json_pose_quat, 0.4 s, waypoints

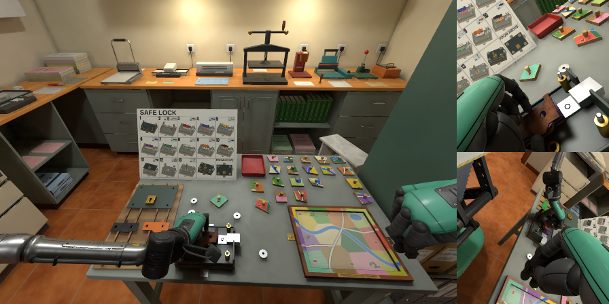R 296 -260 1082, 0 0 -100, -3 100 0, 0, tips 15 59 118, 22 44 122, 5 40 120, -10 42 57, -21 42 51. L 407 116 850, 17 -15 -97, -98 4 -18, 21, tips 16 -19 107, 17 -68 108, 6 -43 73, -10 -40 65, -22 -39 59. Base. Head 6 34. Camera 110 10 1396, 80 9 -60, 11 -99 -1
{"right": {"position": [0.296, -0.260, 1.082], "rotation": [0.000, -0.013, 1.000, -0.002], "gripper": 0.000, "thumb": [0.015, 0.059, 0.118], "index": [0.022, 0.044, 0.122], "middle": [0.005, 0.040, 0.120], "ring": [-0.010, 0.042, 0.057], "little": [-0.021, 0.042, 0.051]}, "left": {"position": [0.407, 0.116, 0.850], "rotation": [0.010, -0.683, 0.722, -0.114], "gripper": 0.021, "thumb": [0.016, -0.019, 0.107], "index": [0.017, -0.068, 0.108], "middle": [0.006, -0.043, 0.073], "ring": [-0.010, -0.040, 0.065], "little": [-0.022, -0.039, 0.059]}, "base": [0.000, 0.000, 0.000], "head": [0.110, 0.591]}

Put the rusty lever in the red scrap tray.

{"right": {"position": [0.297, -0.260, 1.082], "rotation": [0.000, -0.014, 1.000, -0.002], "thumb": [0.017, 0.065, 0.115], "index": [0.021, 0.040, 0.121], "middle": [0.005, 0.041, 0.120], "ring": [-0.010, 0.043, 0.057]}, "left": {"position": [0.407, 0.117, 0.848], "gripper": 0.005, "thumb": [0.016, -0.023, 0.105], "index": [0.018, -0.063, 0.106], "middle": [0.006, -0.043, 0.067], "ring": [-0.010, -0.040, 0.059], "little": [-0.021, -0.040, 0.054]}}
